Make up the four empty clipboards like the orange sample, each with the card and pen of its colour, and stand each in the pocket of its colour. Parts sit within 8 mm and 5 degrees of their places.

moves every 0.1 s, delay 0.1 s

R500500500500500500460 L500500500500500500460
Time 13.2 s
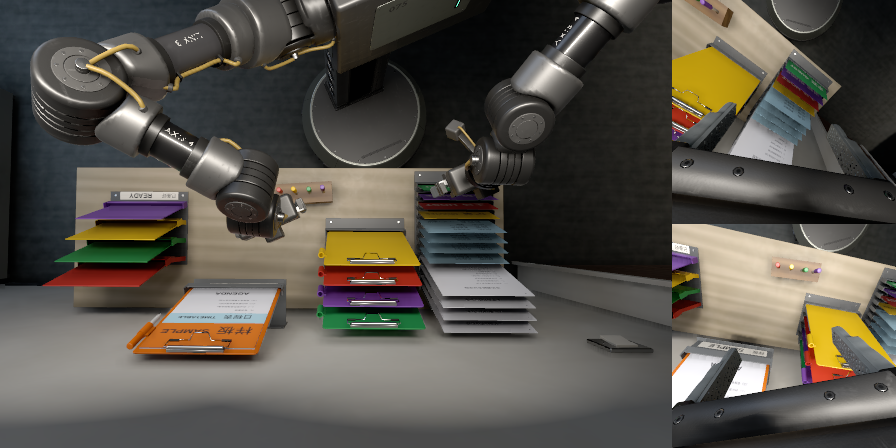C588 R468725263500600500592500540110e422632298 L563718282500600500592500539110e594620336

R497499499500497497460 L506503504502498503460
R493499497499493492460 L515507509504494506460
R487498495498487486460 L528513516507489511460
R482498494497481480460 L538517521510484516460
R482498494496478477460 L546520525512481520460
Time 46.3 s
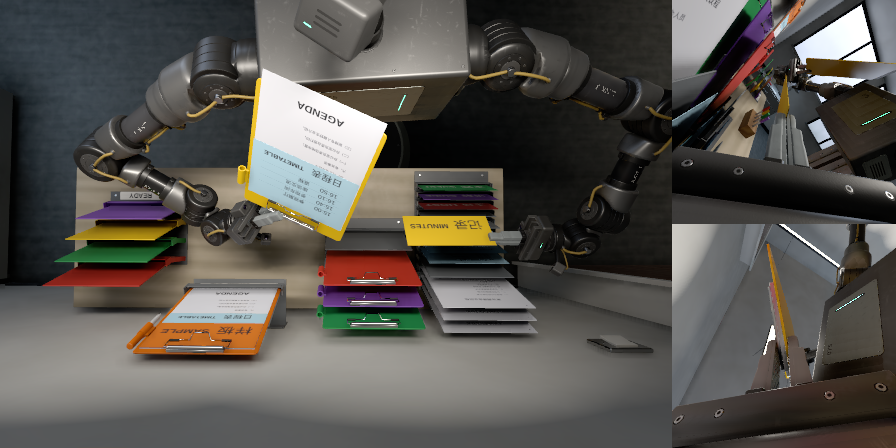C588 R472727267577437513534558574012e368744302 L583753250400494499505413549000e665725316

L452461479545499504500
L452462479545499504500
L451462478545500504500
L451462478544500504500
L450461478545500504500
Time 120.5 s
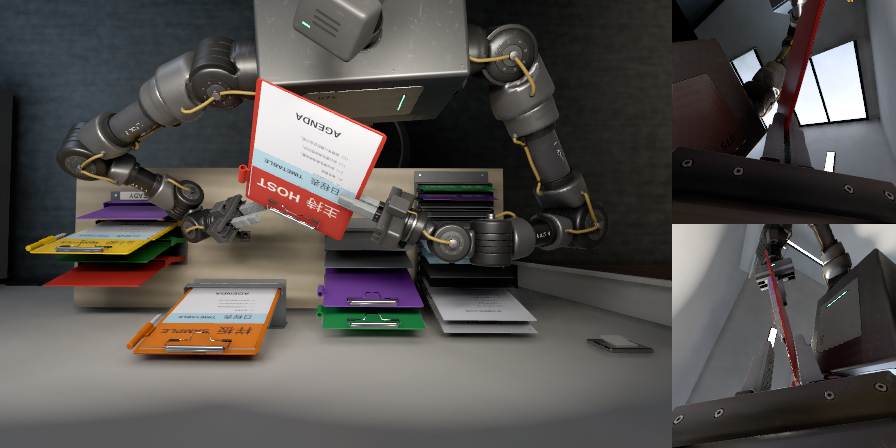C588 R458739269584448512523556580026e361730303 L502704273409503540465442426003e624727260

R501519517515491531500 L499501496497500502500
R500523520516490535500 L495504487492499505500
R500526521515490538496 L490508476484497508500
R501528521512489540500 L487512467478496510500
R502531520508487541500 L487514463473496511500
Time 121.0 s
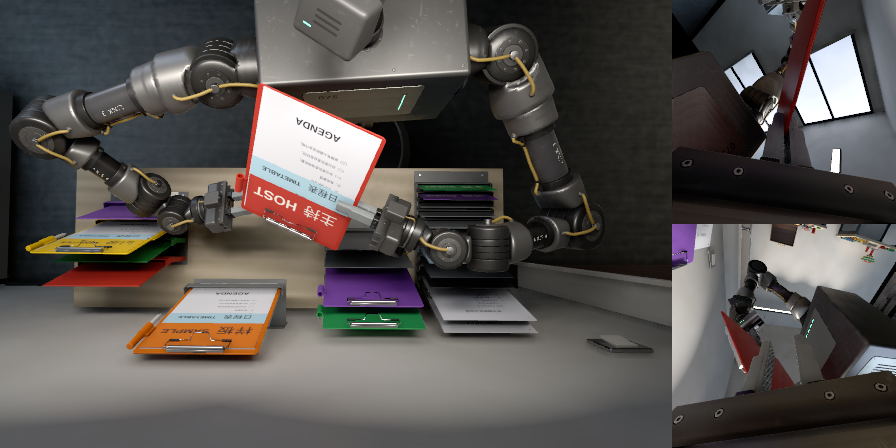C588 R458749278598493518486537592022e354709310 L500707267408503538472429436003e621728259

R502533517504486541500 L489513465471496512500
R503535514498485541500 L494510472471497513500
R504536510493483540500 L501506480471498513500
R504536507491483536500e525509438 L507502490471498512500
R503535505491485532500 L512499497472499511500
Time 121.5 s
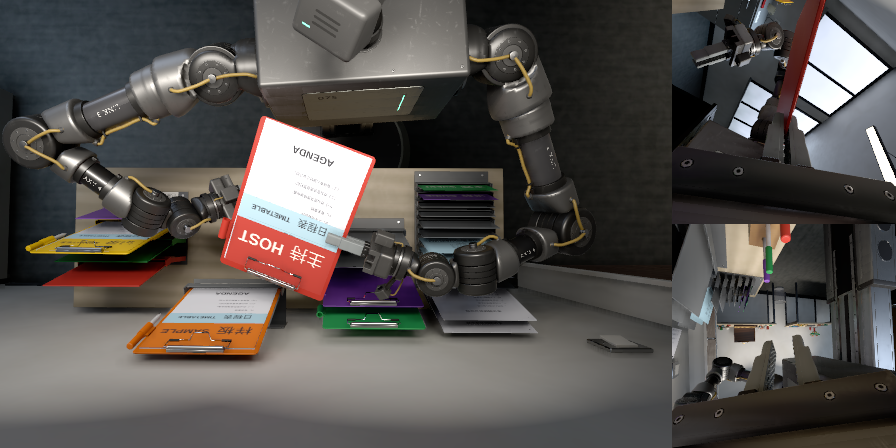C588 R459766285573556539446512583022e360711292 L496712253406501533491403479003e619728258

R502535504492488525500 L513497501476500509500e514495506
R502538502495492516500 L511497503481500507500e512494505
R500538502497495508500 L506498503488500505500
R499535502 L502498502
R499525501
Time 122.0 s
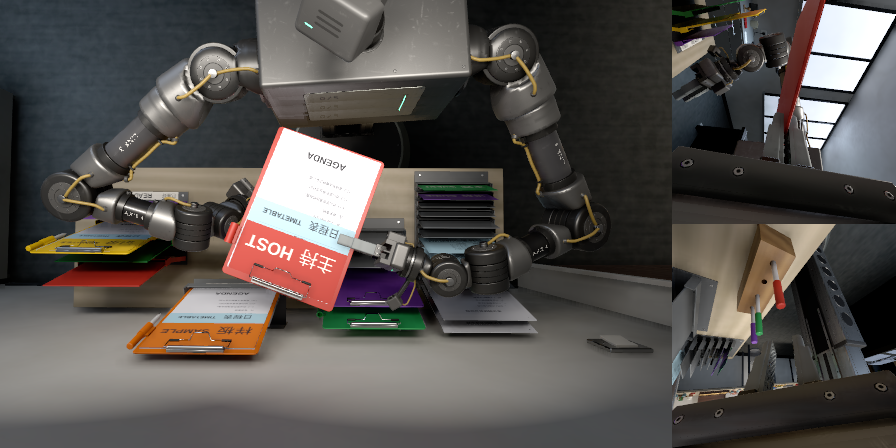C588 R460787286545579542432500573022e371719275 L501712253405501532503401513003e624726259

R500513500
hold
R501499500500500501500
hold
hold
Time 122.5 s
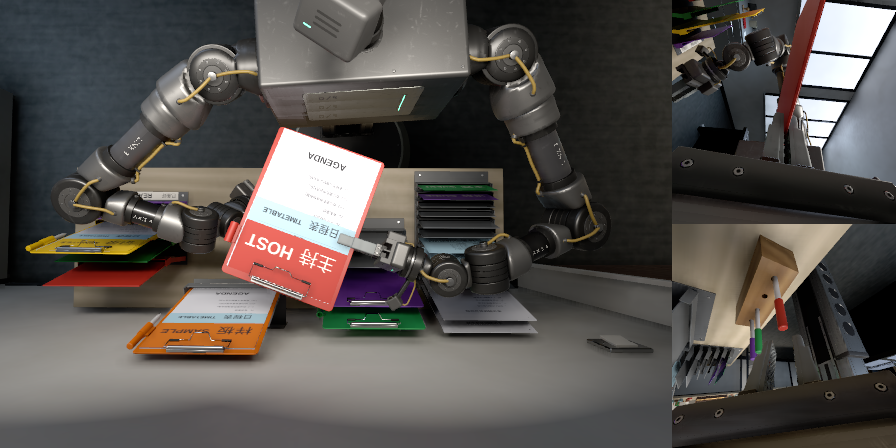C588 R460790286545579542432500573022e372721275 L501712253405501532503401513003e624726259

R500511501
R500523501499501499500
R500529502
R499526501499500500478
R500516501499500500500
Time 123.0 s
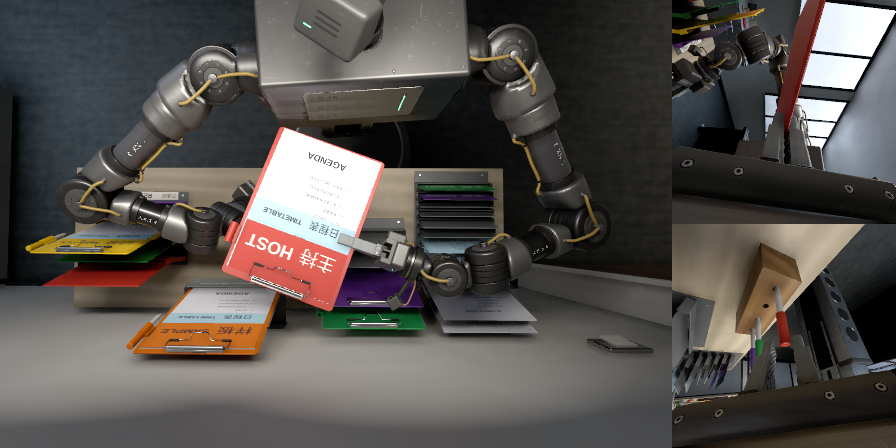C588 R460800287546579541432501573022e373726276 L501712253405501532503401513003e624726259

hold
hold
hold
hold
R500497500
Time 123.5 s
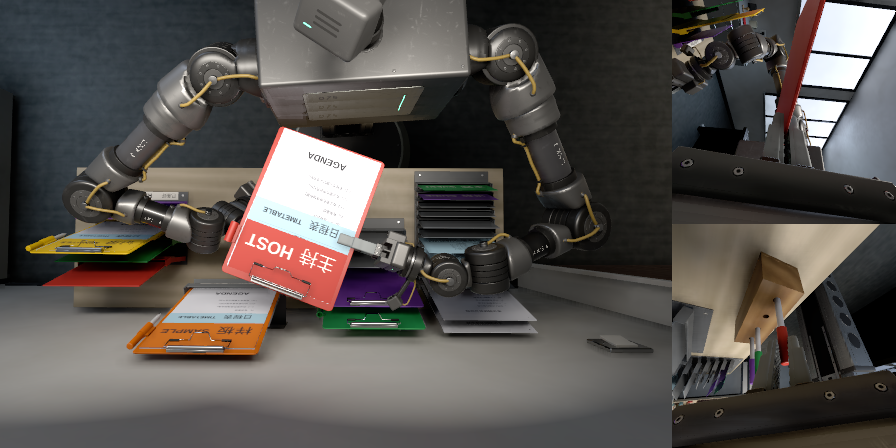C588 R460801287546579541432502573011e373727277 L501712253405501532503401513003e624726259

R500487500
R500474500
R500462500
R499457501 L499500501499500502500
R494457501501503498500 L492506503495499503500
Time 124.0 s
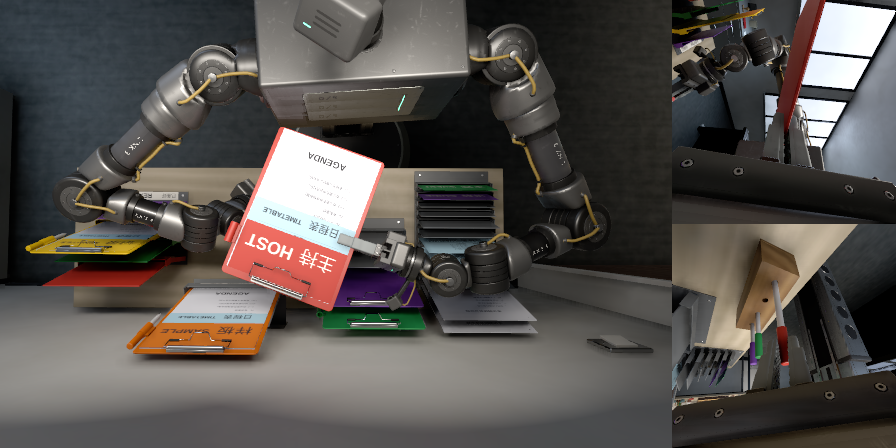C588 R460787286546579540432502574011e371720277 L501712253405501532504401513003e624726259

R486462501501506496500e477472526 L483513505489498504500
R472469501502513493500e465468552 L473519508483498505500
R458476501503518491500e460470577 L466522509480498505500
R447481502504523488500 L464525510478497506500
R443483502504525487500 L464525510478497506500
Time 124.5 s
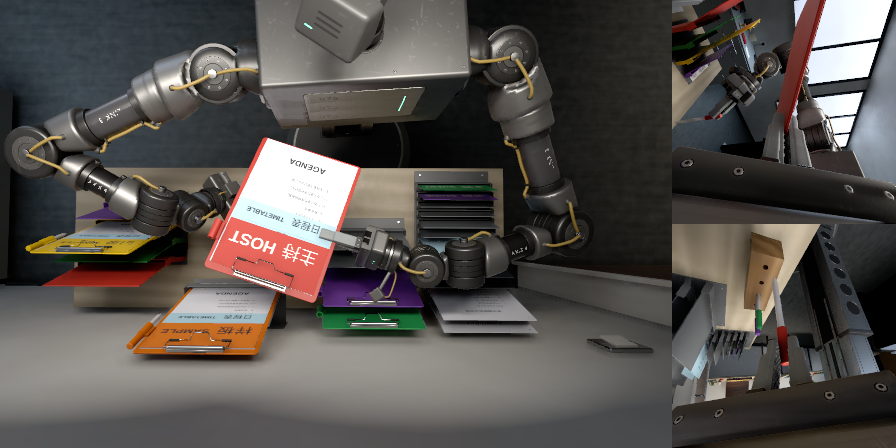C588 R444773287564571530452506588011e355705306 L488722256404503528510410542003e615732257

R442482501504526488500 L466526510478497507500
R442481500504526489500e497467578 L467525510478497507500
R442478499503527490500e505472571 L467526509478497507500
R442474499503526491500 L466526509477497506500
R444468499504525494500 L465526510477497506500
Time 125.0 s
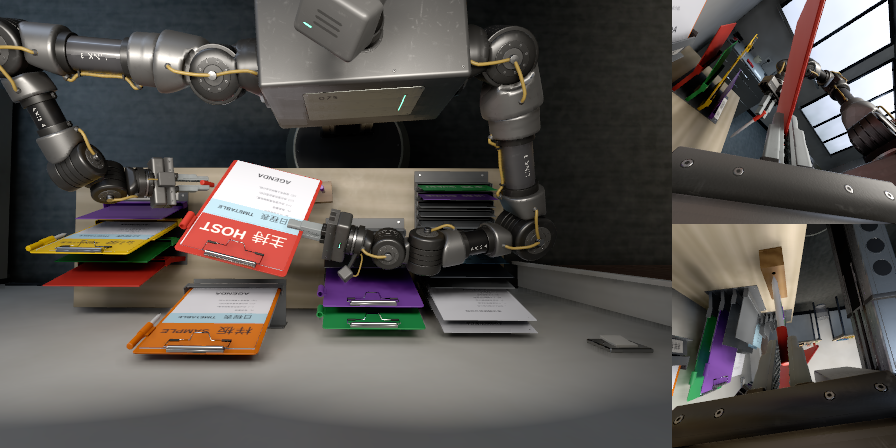C588 R412760287583555496502505600011e354689346 L468736261402502521515438577003e600742256

R450462499504523497500 L465525510478497507500
R461454499504519502500 L467524509478497507500
R471449498505515507500 L470523508479497506500
R481444497506512511500 L475519507483497505500
R487441494507509514500 L481515505487498504500
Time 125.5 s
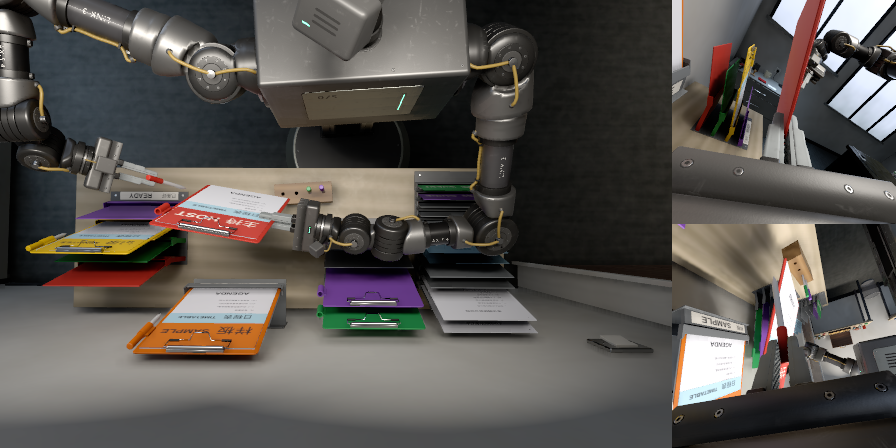C588 R395738286575562477530499595011e361677366 L454747265401500515515468594003e585752259

R490441490508508513500 L490507503493499503500
R490442484510508512500
R488443477512509509500
R487446471514509507500 L501499500
R488452466514509504500
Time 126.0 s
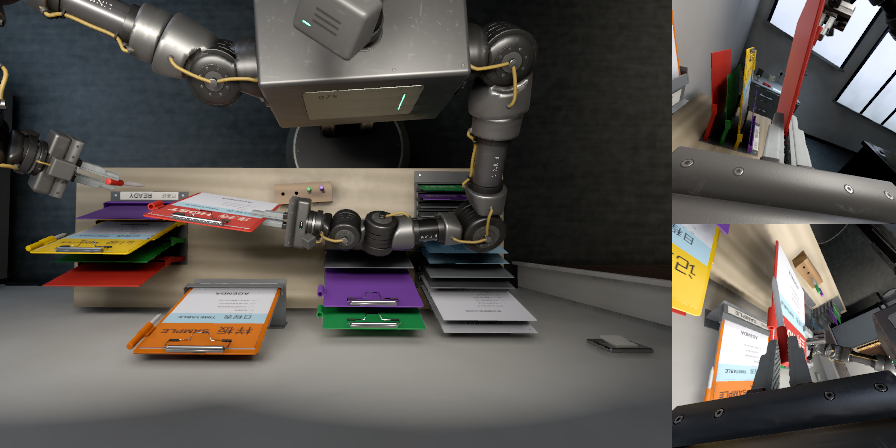C588 R388709278558579480545489589011e365659357 L451749266401499515514474596003e583753260

R491458465513509502500
R499471469510507501500
R508484474507505501500
R515497482
R516505488
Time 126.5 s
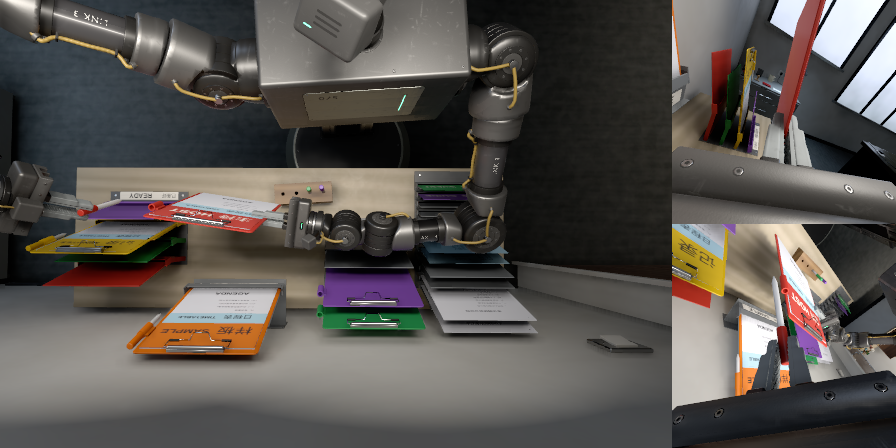C588 R389696264554583487555477581011e369644338 L451749266401499515514474595003e583753260

R511506494
hold
hold
hold
hold
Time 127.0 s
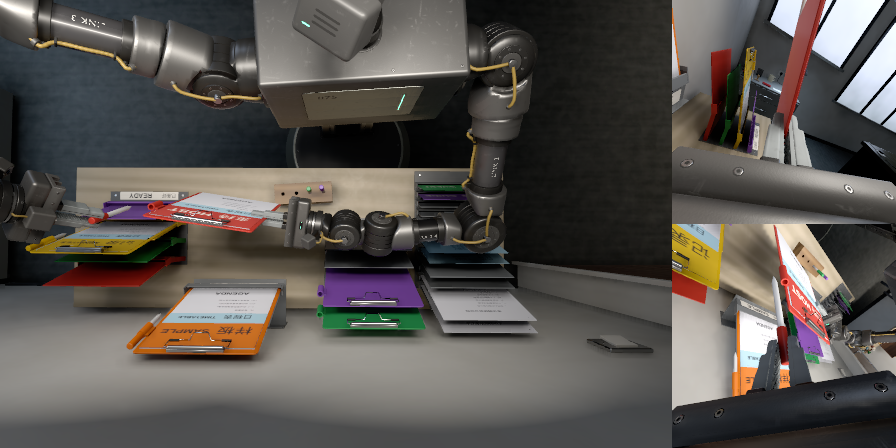C588 R392698262554583487555477581011e367647337 L451749266401499515514474596003e583753260

hold
R510502500
R520503499
R523505499501500500500
R518506501
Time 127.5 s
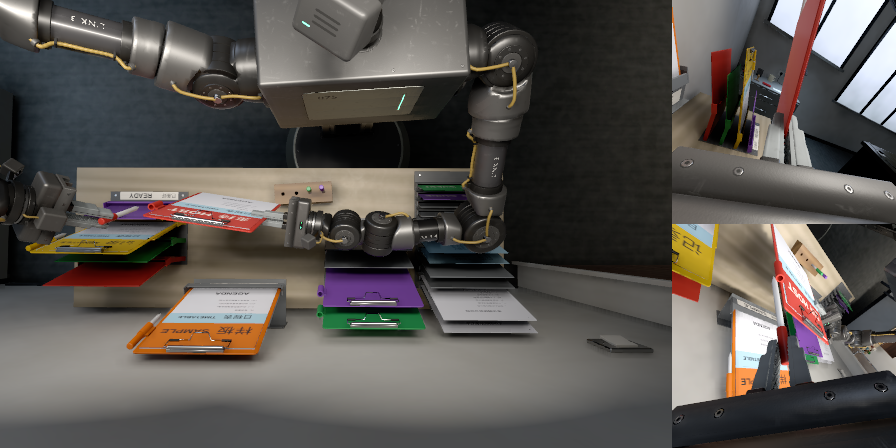C588 R398700262554583487555477580011e365650337 L451749266401499515514474596003e583753260

R510509502
R504511503
R500513504
R500514504
R501519505
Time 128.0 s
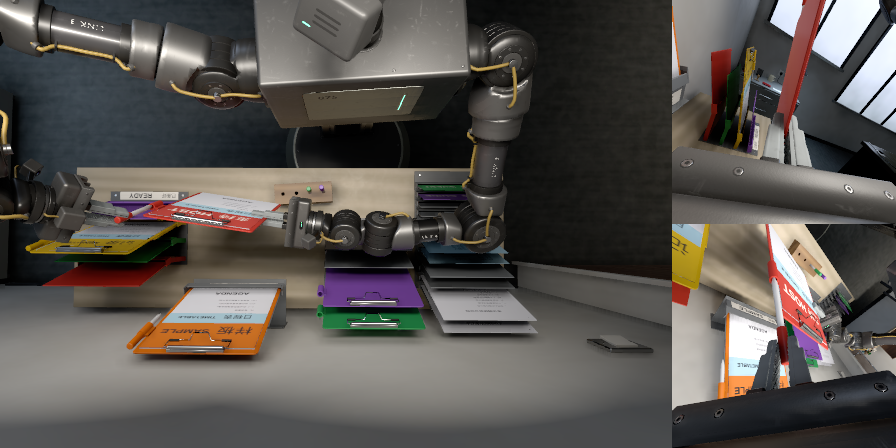C588 R400705263554583487555476580011e362656338 L451749266401499515514474595003e583753260

R502525507
R502532509500500500500
R502536510
R501531509
R501523507
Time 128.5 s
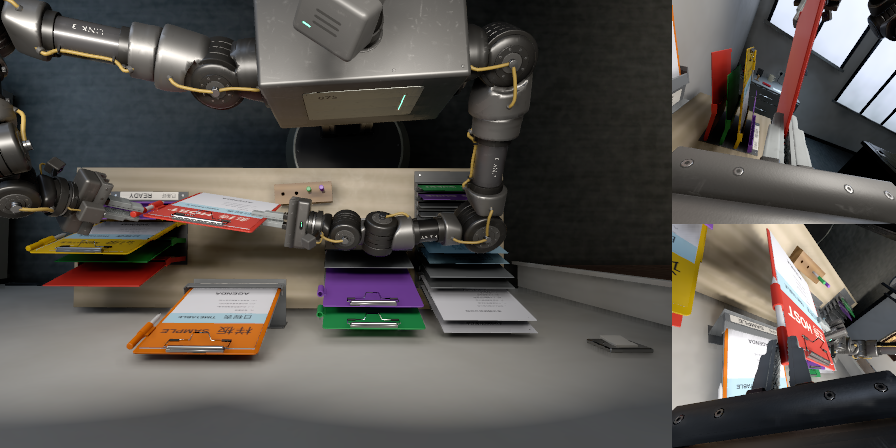C588 R401720267555583487554476580011e357668341 L451749266401499515514474596003e583753260

R502516505
R502512504
R501506502
R500502501
hold
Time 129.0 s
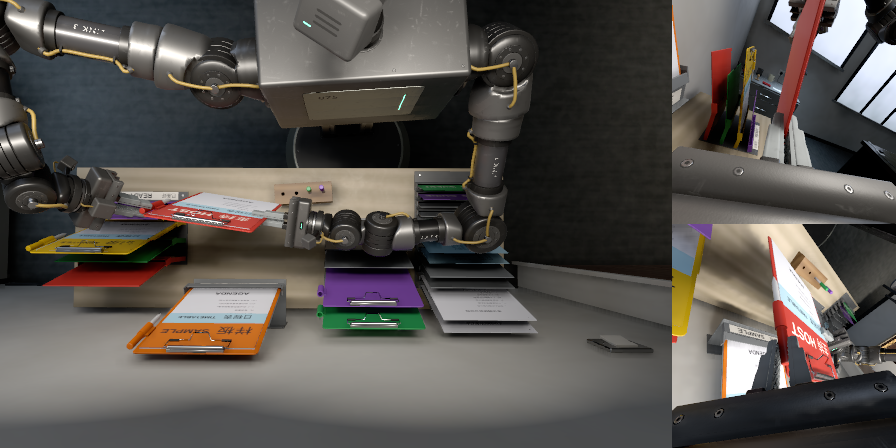C588 R401726269555583487555476580011e357670342 L451750266401500515514474596003e583753260

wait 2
R501500501500500500512
hold
R500500500
hold
R501499500501498502500
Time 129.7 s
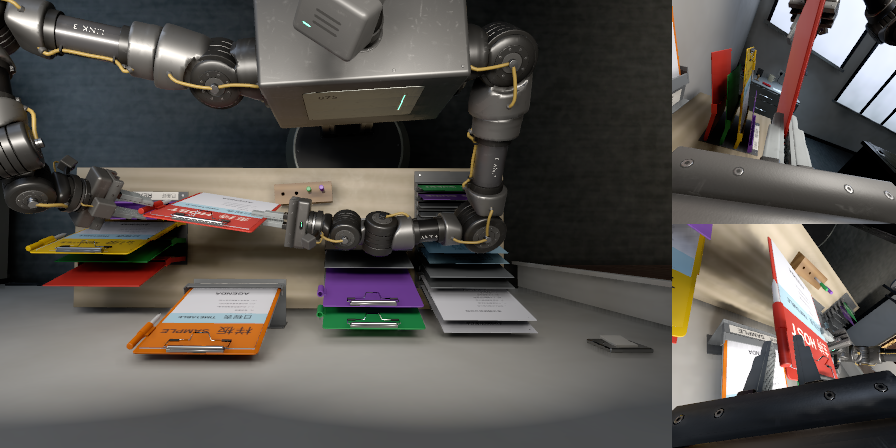C588 R401726269555583487555476580023e357670342 L451749266401499515514474596003e583753260

R503499500502493505500
R505499499503487508500
R506499498505483510500e506479464
R507499498506482512500e515462462
R508498499506479514500e527445460
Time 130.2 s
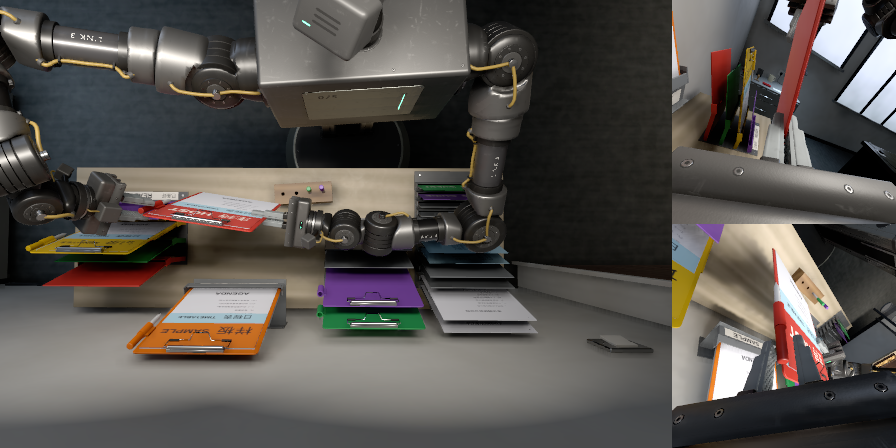C588 R402726268546589501542477588023e359661329 L451750266401499515514474595003e583754260

R509497499506476516500
R509498499507478516500
R507499498506482517500
R503500498505488515500
R499501498503494513489
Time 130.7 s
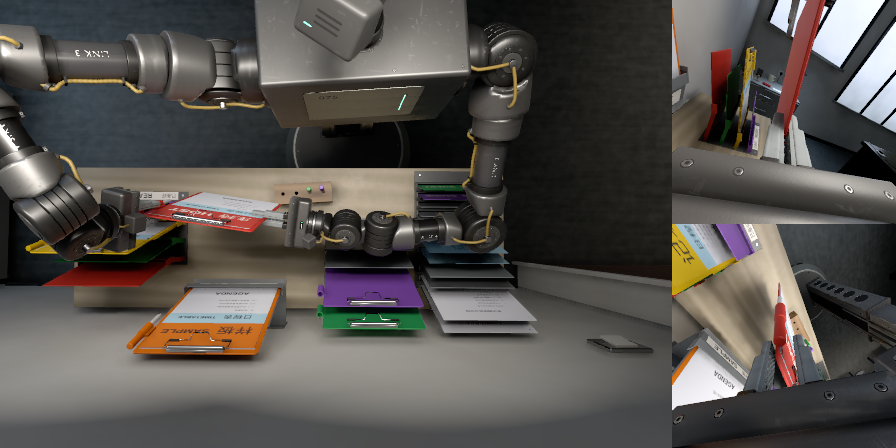C588 R406725267515596523515475596023e377637308 L451749266401499515514474595003e583753260

R498500500501498508500
hold
hold
hold
R499500500
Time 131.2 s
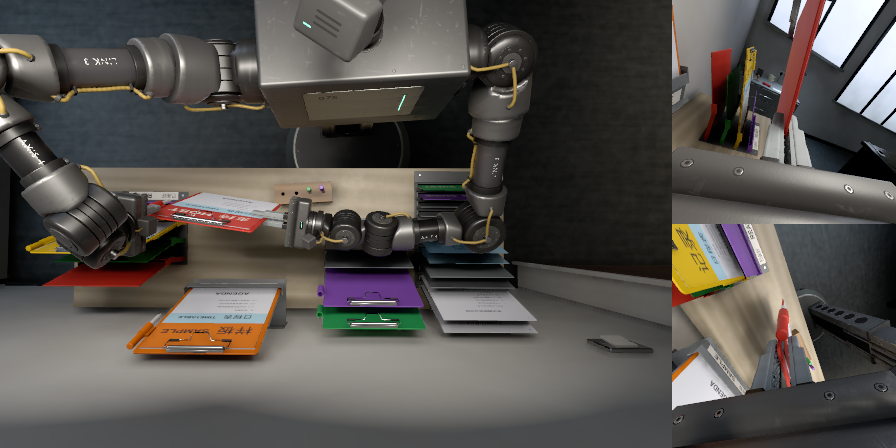C588 R405725267505597525514474596012e381634306 L451749266401499515514474596003e583753260

R497500499
R495500499
R494500500
hold
R498500500500500500488
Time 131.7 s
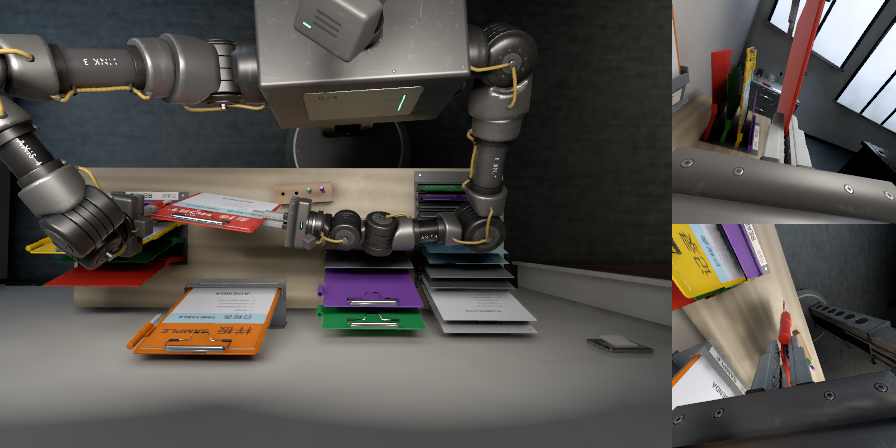C588 R404725267505597525514474596012e380634306 L451749266401499514514474596003e583753260

R500500500
hold
R500500500500500501500
hold
hold
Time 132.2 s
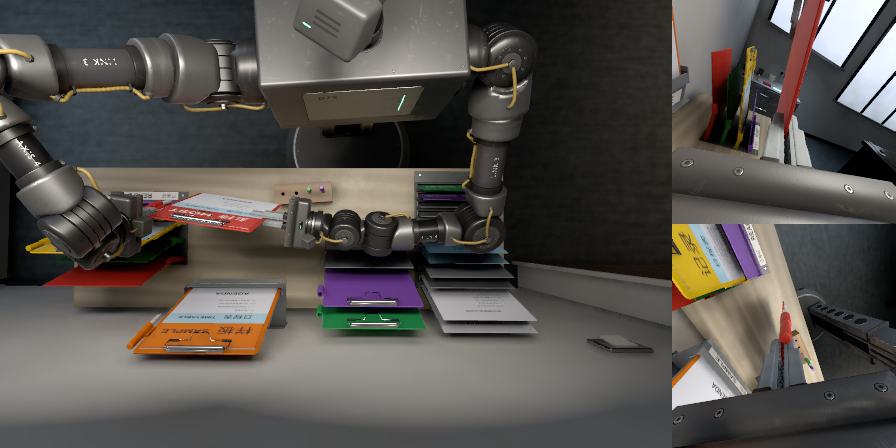C588 R404725267505596526514474595003e380634306 L451750266401500515514474596003e583753260

L501499501500500502519
hold
hold
hold
L501500500
hold
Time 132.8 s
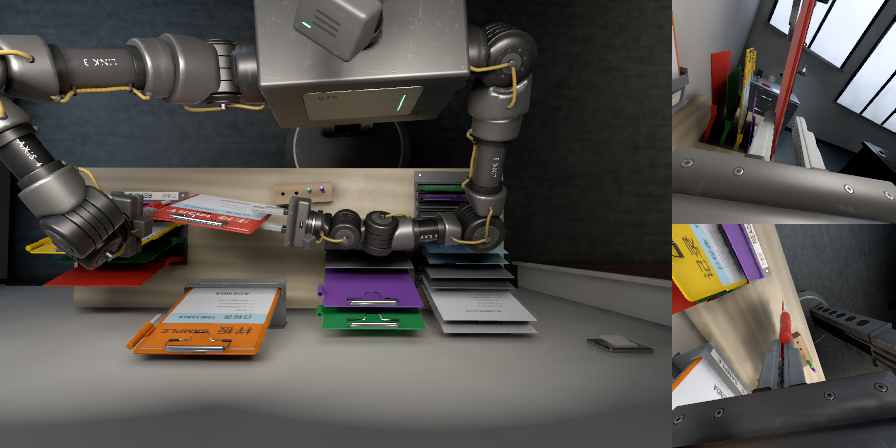C588 R403725266503597525515475596003e381634305 L451749266401498515515474596022e583754260

R496499501 L505500499
R486499502 L517500498
R479498500500500498500 L530500496500500500492
R480497493499499495500 L540501494e540493502
R485496482497498492500 L545502492500499499500
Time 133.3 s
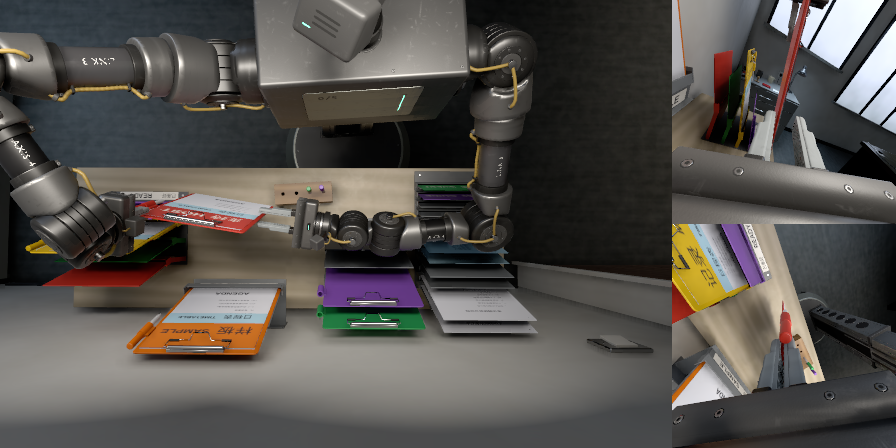C588 R397725266505597525514474596003e379635307 L459749265401498514514474596022e593753261

R492496470496497489500 L547503491500498499500
R496496460496497487500 L547503490500498499500
R499498454496496485500 L546504491500498499500
R500499450495496484500 L546503490500498499500
R501501449494496484500 L546504490500498499500
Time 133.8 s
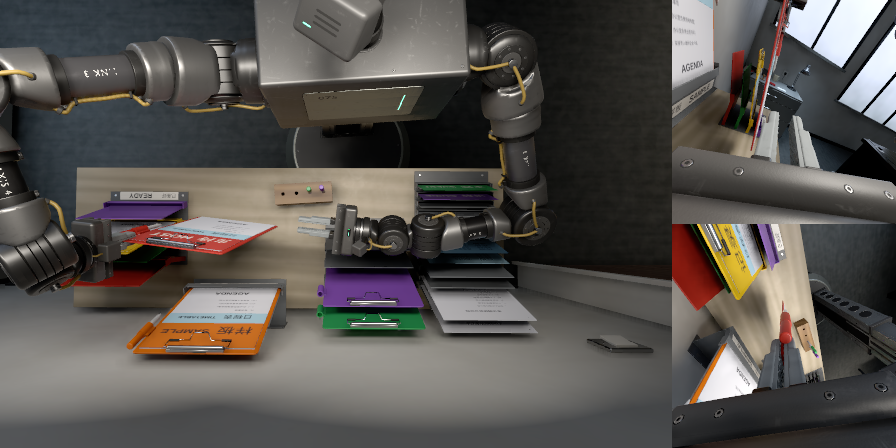C588 R394724249525595520503478598003e380640296 L482751260401500511510474596014e616749267

R500502451494496485500 L546504491500498499500
R498504455495496486500 L547504491500498499500
R491504462497497488500 L546503491500498499500
R479503473498498491500 L546503491500498499500e535483520
R465502483500500494500 L546504491500498499500e534482521
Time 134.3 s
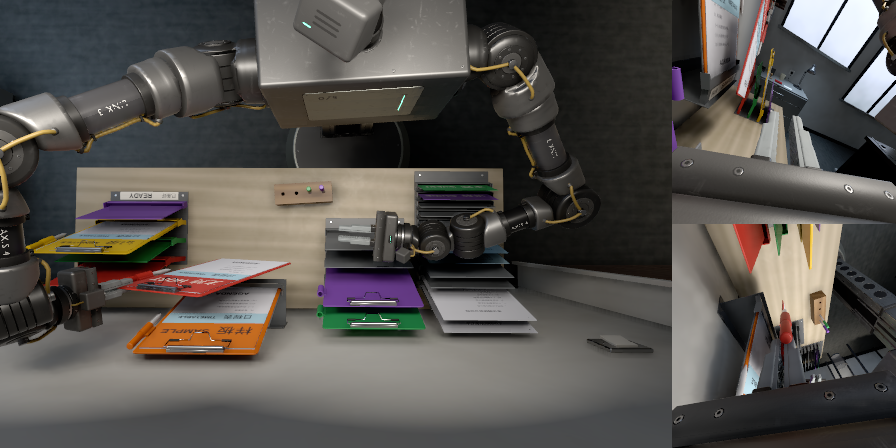C588 R391726226546588515493486599003e385648278 L506753255400502507506474596014e636742277

R451501493501501497500 L546503491499498499500e532483523
R444500499502501499500 L545503491499497499500e529485524
R441498501502501501500e501528479 L546503490e527484524
R446496501502500504500e494527488 L546504491500498500500e524484523
R453492501502500508500e492518496 L546504491500498499500
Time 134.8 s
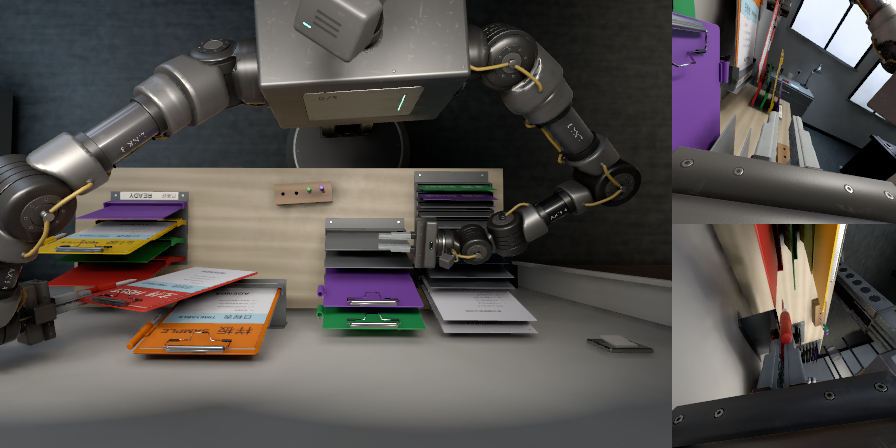C588 R365726223548586517493484599003e387660266 L529755250400504503501475597014e650733288

R459489501501500510500e493513499 L547504491500497499500
R465487500500500512500e495508500 L547503491500497499500
R469488500500500512500e497507500 L547504491500498499500
R470489499500500513500e499506499 L546503491500498499500
R471491499499499513500e500507495 L546503490500498499500
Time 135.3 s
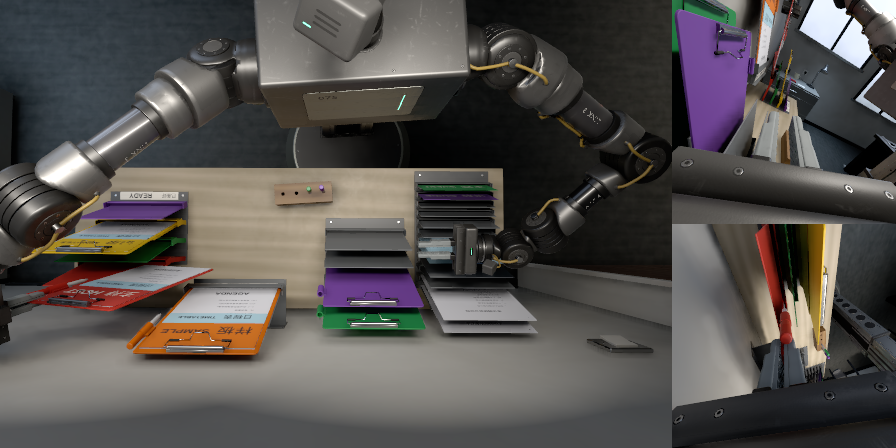C588 R346721223529594519496482598003e386664265 L553757245400506498497475597014e659726299

R472493499499499513500e501507495 L546504490500498499500
R475494500500499512500e500505497 L546504490500498499500
R476495500500500512500e501503499 L546504491500497499500
R481495500499500512500e504497497 L546504491
R487494499499500511500e509490498 L545504491499498499500
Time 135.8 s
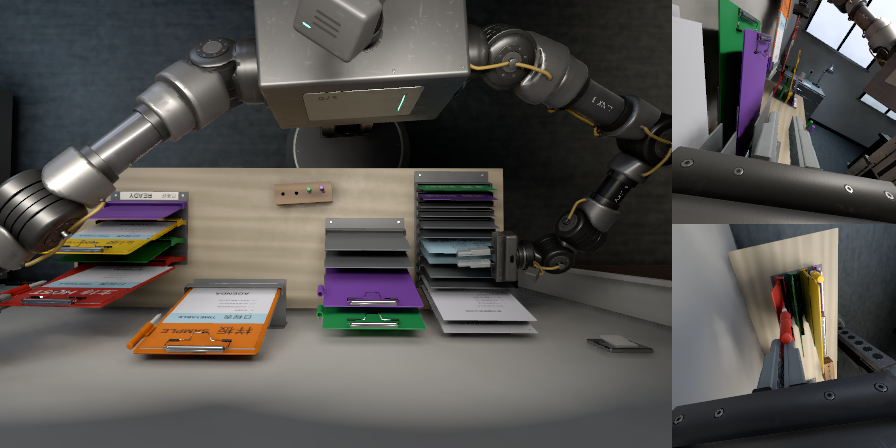C588 R331718222503598518499482598003e388665263 L578759239401508493492475596014e663721306

R495495497500500510500 L546504490499498499500
R502501498500500507500 L546504489500498499500
R506507500 L545506487500498499500
R510509501499501501500 L544507485
R512509501 L541509482
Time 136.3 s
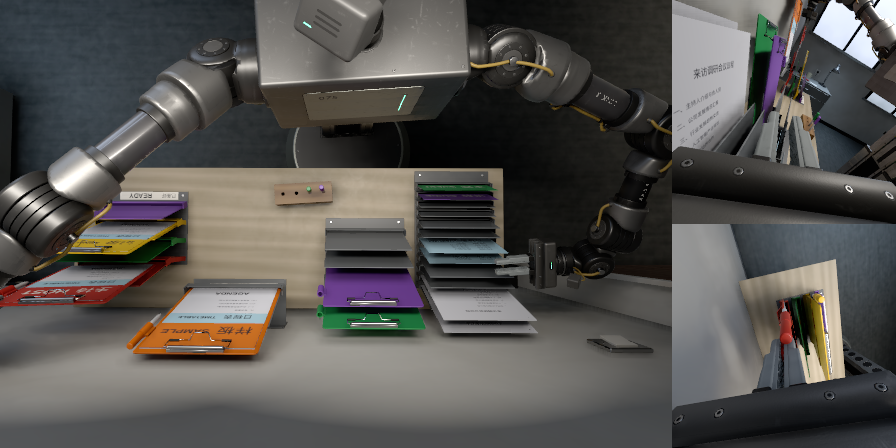C588 R331719222491598519500481598003e393658262 L599761234401509490488476596014e664718305

R512508501500501499500 L537512477
R508509501500501497500 L530516472501502500500
R501510501500501496500 L521520466501505501500
R493512501499502496500 L511520464501506501500
R488513502500502495500 L503518469500505501500
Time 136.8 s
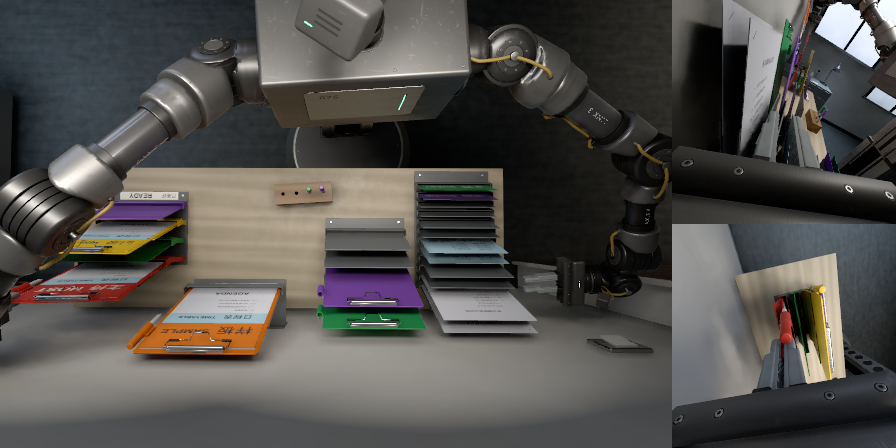C588 R334724223493598520501480598003e393658262 L616768221400508494492475596014e651724284

R486514503500502495500 L500513478500504501500
R486513503499501496500
R489509503499501497500
R493505503 L500501501
hold
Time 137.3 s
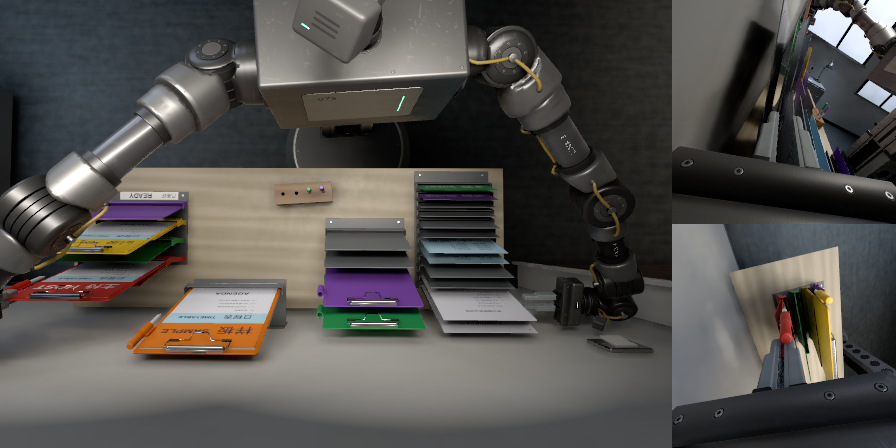C588 R328730224501598521501479598003e386670262 L616772214400507499497475597014e640730274

hold
hold
hold
hold
hold
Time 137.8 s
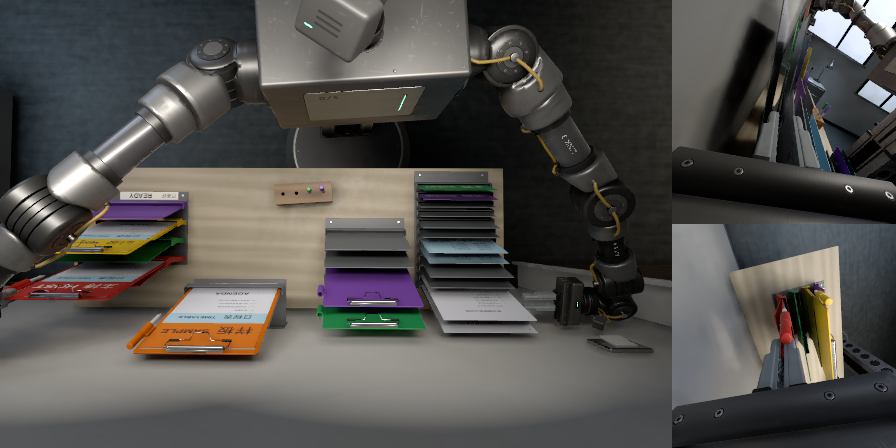C588 R328730224501598521501479598003e386670262 L616773213400507499497474597014e640730274

L498499500
hold
hold
L500499500
hold
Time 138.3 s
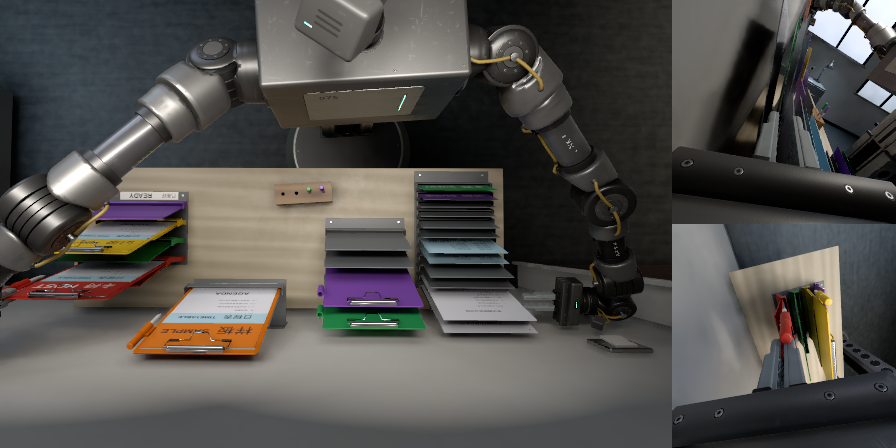C588 R328730224501598521501479598003e386670262 L616773213400507499497475597014e640730274

R498502500500500501510
R498502500500500501509
hold
R499501500
hold
R500497497498500501500
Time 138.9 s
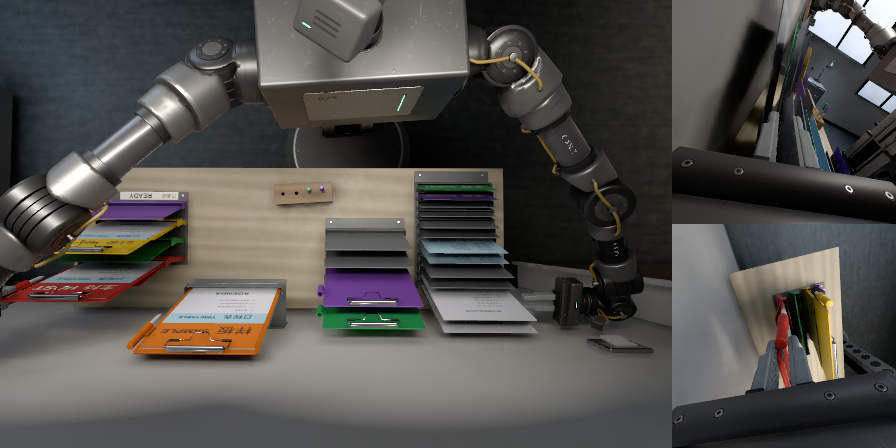C588 R327730224500598521501479598012e386670262 L615772213400507499497474597014e640730274

R500495493496500500500
R500494490495500500500
R500495490496500500500
R501496493497500500500
R502497496498500500505
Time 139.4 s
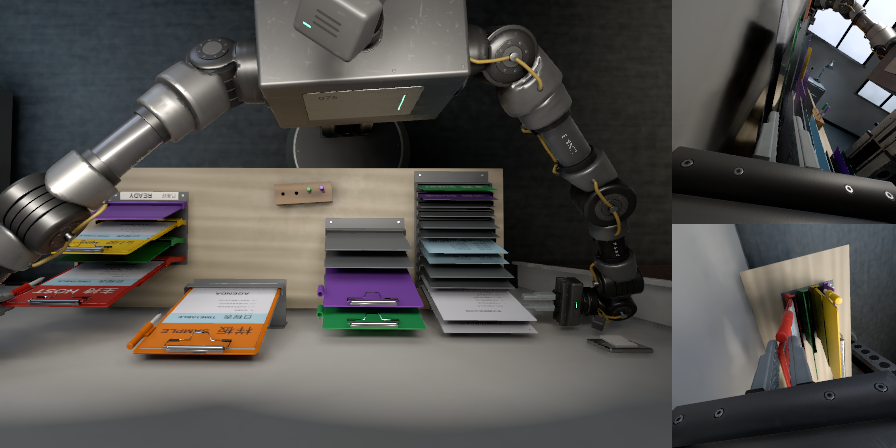C588 R327728220500599515501485599012e385670263 L615772213400507499497475597014e640730274

R504495498498500500500
R505493500497500500500
R507486499492500500500
R509479498487500500500
R513478500484499498500
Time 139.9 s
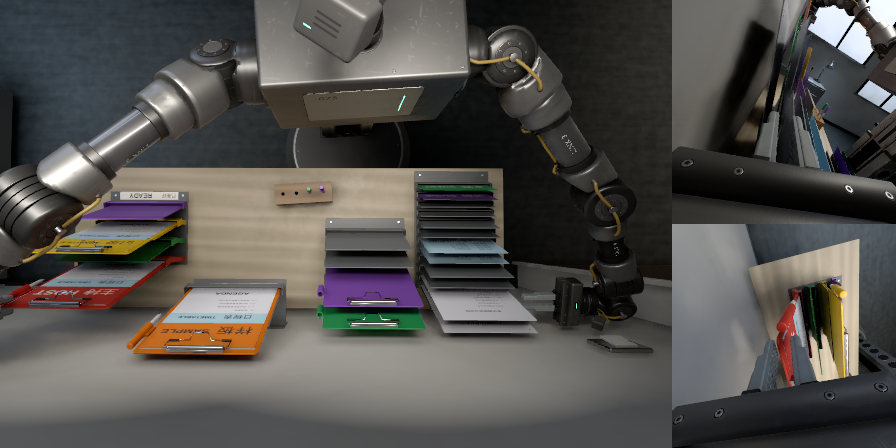C588 R331722218500600501501499600017e387658268 L615773213400507499497474597014e640730274

R515483504485497496500
R521490508485492492500
R528496512483487487500
R538500518480482482500
R547499524476479478500
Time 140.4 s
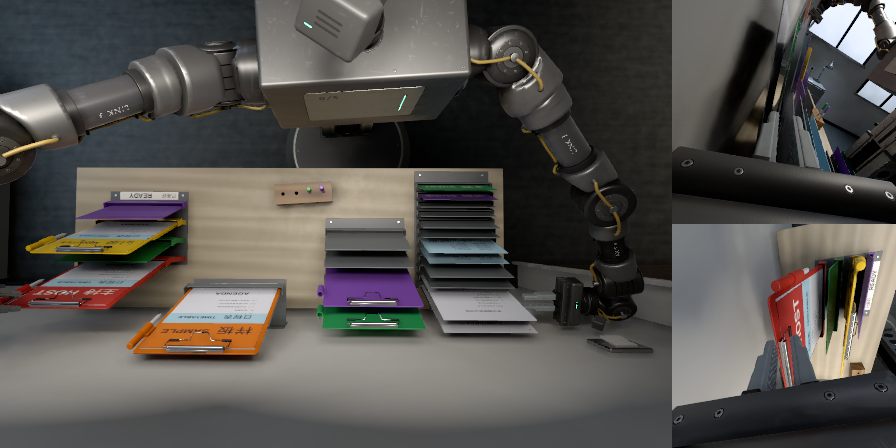C588 R343718223519595476487527595017e378643294 L616773213400507499497474597014e640730274

R554498527472475478500e460516583
R557498527469474478500e464529577
R559498527466473479500e469538568
R559498528465473480500
R560498528464472482500
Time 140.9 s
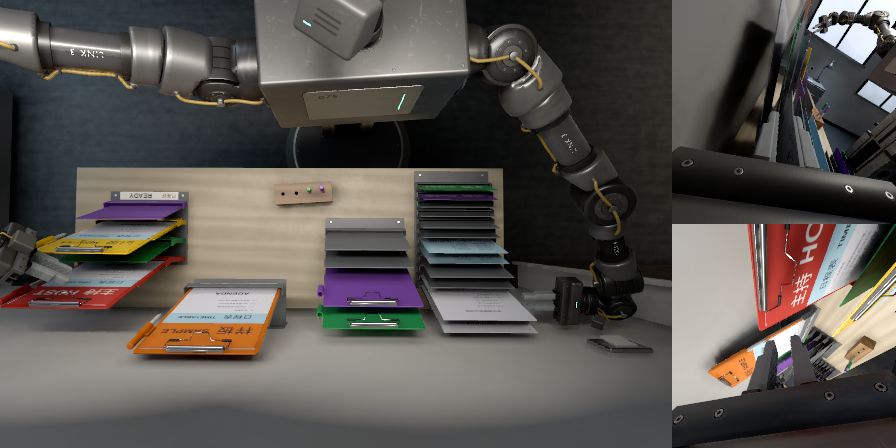C588 R375717238569553451471583548017e361657331 L615772213400507499497475597014e640730274

R560498529463472483500
R559498529462473485500
R560499528462474485500
R561500524463475486500
R562501521464477487500
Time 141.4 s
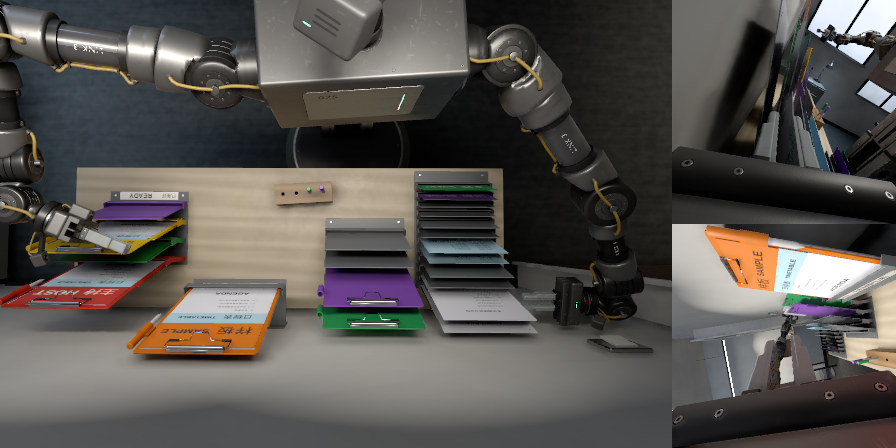C588 R405715251595504470488596475017e354681338 L615772213400507499497475597014e640730274

R563502515467479488500
R563503509470482489500
R565505502473485491500
R564506495477489493500
R564507489479492499500
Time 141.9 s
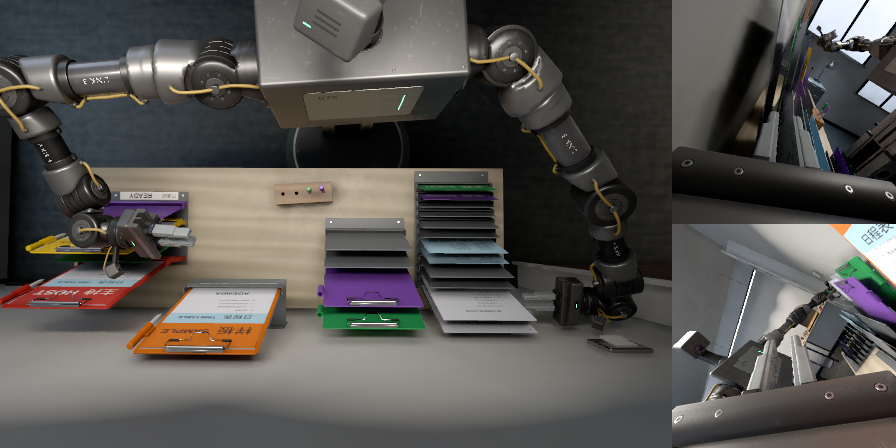C588 R438717252598481500514573433017e352700319 L615772213400507499497475597014e641730274

R564507485480493505511
R563507483479494512500
R563507481477495518500
R561507481475497524500
R561506481474498528500e526491438
